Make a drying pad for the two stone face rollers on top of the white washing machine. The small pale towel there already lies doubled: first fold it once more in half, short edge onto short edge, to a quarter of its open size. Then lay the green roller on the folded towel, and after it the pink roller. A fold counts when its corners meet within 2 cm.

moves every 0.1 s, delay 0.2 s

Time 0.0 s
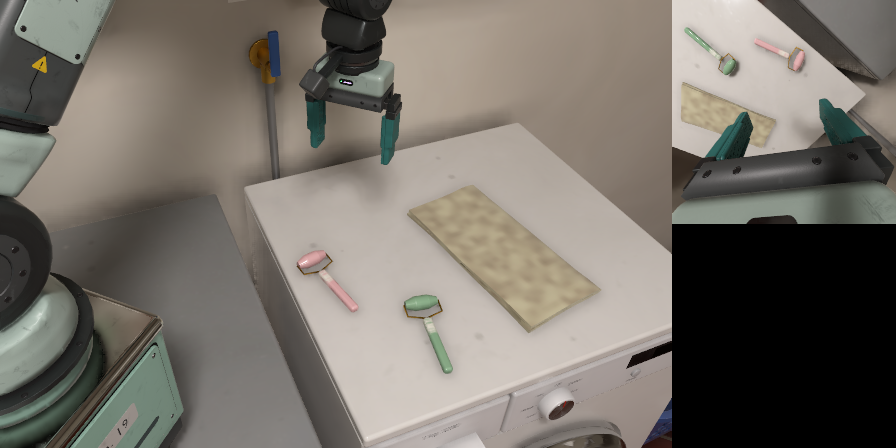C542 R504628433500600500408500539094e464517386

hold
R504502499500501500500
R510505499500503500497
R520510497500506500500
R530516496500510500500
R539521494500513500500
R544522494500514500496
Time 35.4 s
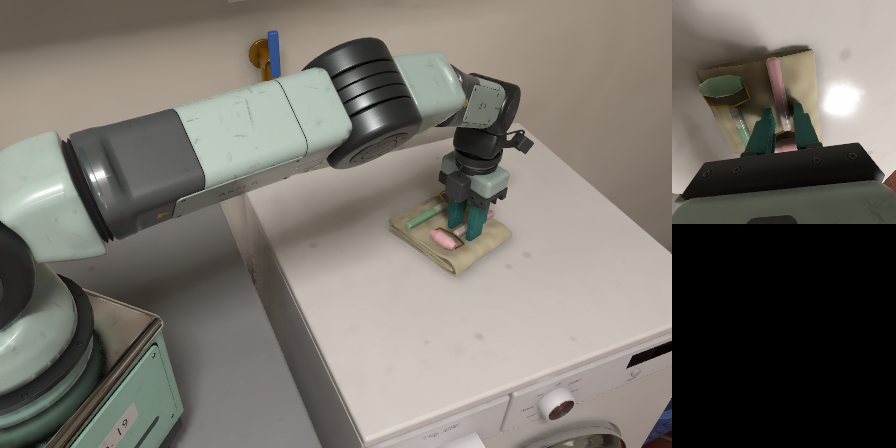C542 R551673442500600500564500423028e504581384

R498465498500500500529
R491460492
R482458485500500501525
R478459482
R477464482499500500509
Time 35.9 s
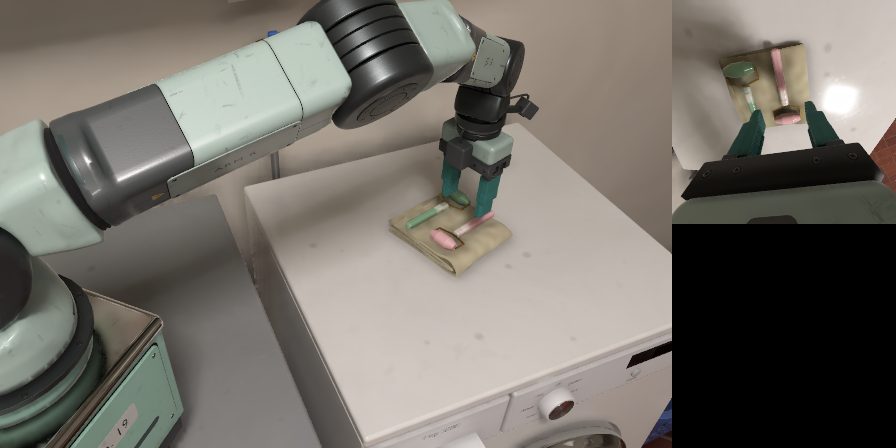C542 R548655439501600500564500423064e504567380

R482475486
R489484491
R495493496500500501500
hold
hold
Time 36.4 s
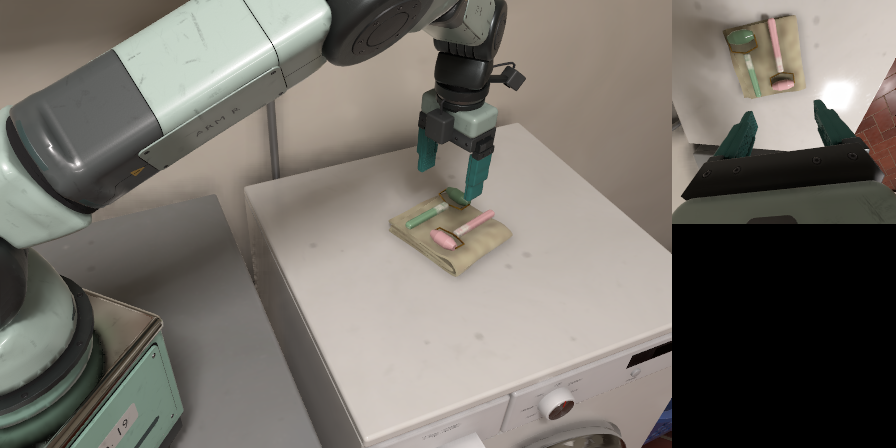C542 R540640432501600500564499423080e502546370

hold
hold
hold
hold
hold
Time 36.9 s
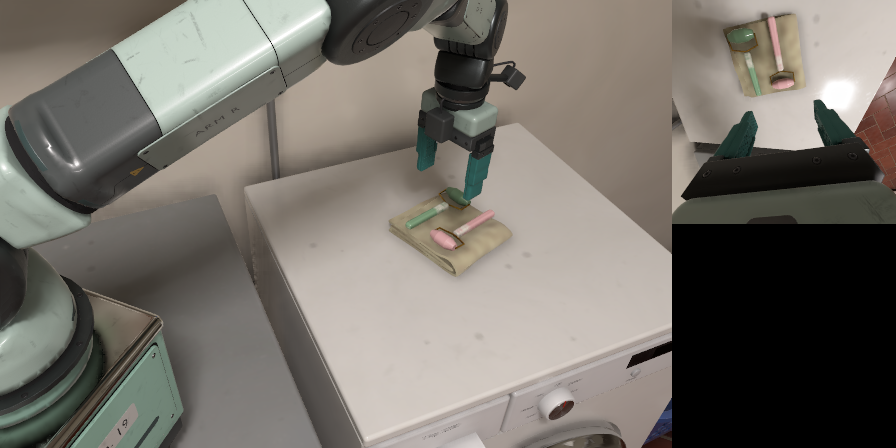C542 R539640432500600500564500423080e502545369

hold
hold
hold
hold
hold
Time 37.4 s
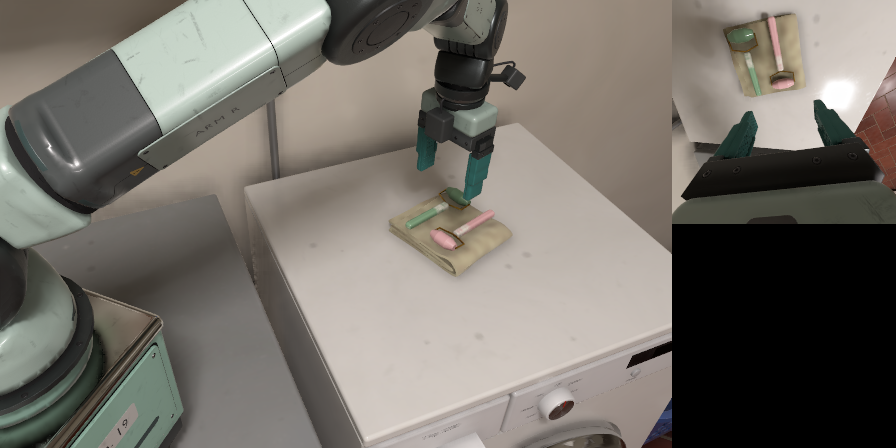C542 R539640432500600500564500423080e502545369

done
